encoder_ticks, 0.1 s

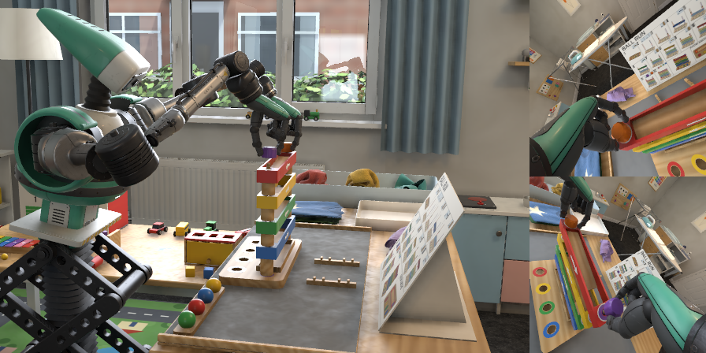R joints 104 42 -61 102 82 -87 24, 526 -95 335, 0 0 -100, 82 57 0, 18, tips 16 24 124, 15 68 126, 7 45 63, -10 43 56, -22 42 51. L joints 133 56 -99 110 81 -81 60, 536 184 310, 0 1 -100, -100 -9 0, 10, tips -5 -29 124, 34 -63 126, 7 -45 70, -10 -42 62, -22 -41 56. Torso joints 186. Base. Camera 731 -1541 549, -14 97 -19, 99 15 1
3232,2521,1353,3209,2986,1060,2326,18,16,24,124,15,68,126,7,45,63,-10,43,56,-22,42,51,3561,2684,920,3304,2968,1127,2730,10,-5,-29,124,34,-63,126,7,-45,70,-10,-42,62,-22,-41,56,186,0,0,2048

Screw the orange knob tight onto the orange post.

3232,2522,1354,3209,2986,1060,2326,3,16,32,122,16,59,123,7,45,63,-10,43,56,-22,42,51,3561,2684,920,3304,2968,1127,2730,19,3,-21,124,27,-71,125,7,-45,69,-10,-42,62,-21,-41,56,186,0,0,2048
